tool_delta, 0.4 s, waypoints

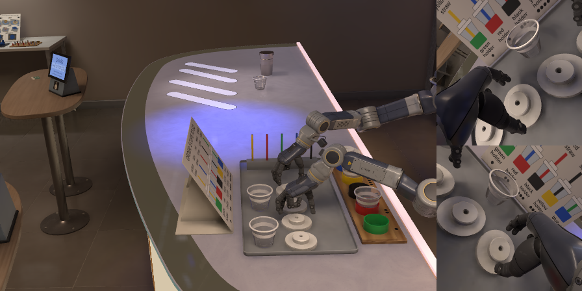R 228 859 1695, 0 100 0, -97 0 -25, 70, tips 15 4 124, 24 89 126, 6 89 126, -10 41 66, -21 39 59. L 223 860 1472, 0 100 0, 99 0 -14, 91, tips 15 6 125, 24 -100 126, 7 -100 126, -10 -40 66, -21 -39 59. Base. Camera 917, -2 39 92, 100 4 0

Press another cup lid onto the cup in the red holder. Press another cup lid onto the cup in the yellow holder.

R499500528500501500485t500507500i500494500m500491500r500500499l500500500 L501500528500500500462t499478500i500518500m500520500r500500499l500500500 B500500500
